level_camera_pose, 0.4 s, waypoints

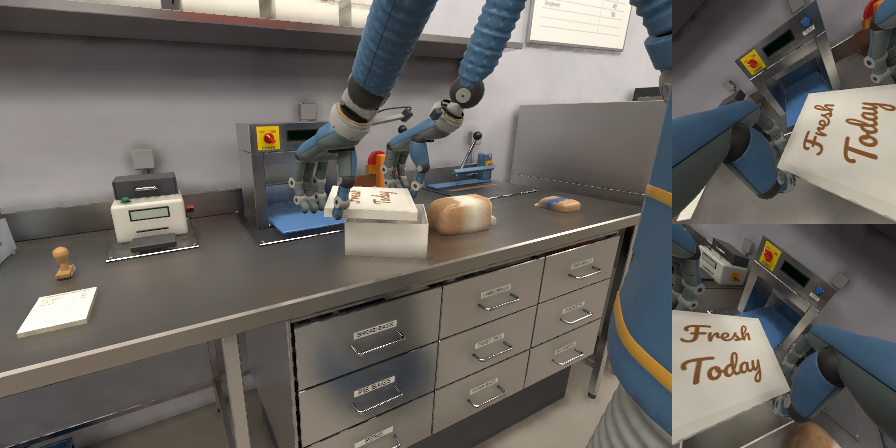R 198 217 1045, -6 100 6, -64 -8 76, 44, tips 25 40 197, 36 112 200, 7 108 199, -22 106 194. L -23 219 860, -5 100 5, 65 7 -76, 46, tips 25 -40 198, 36 -112 199, 7 -111 199, -22 -107 194. Camera 1274, -1 30 95, 100 2 0
R549554511494600506436492576044t500500500i500500500m500500500r500500500 L494555465495600505565507424046t500500500i500500500m500500500r500500500

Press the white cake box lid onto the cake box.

R565557519495600507442492581029t504506499i501494499 L508556479495600507558509419032t506493499i501505500
